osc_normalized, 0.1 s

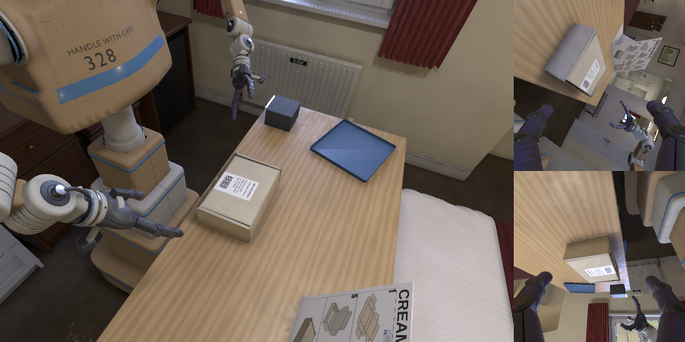R 364 -257 209, 19 62 -76, -96 29 0, 122, tips 0 -70 146, 0 69 147. L 338 198 198, 43 -82 -39, 49 -15 86, 123, tips 0 70 146, 0 -69 147. Base. Camera 672 -502 736, -24 64 -73, 91 42 7

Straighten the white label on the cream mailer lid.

done
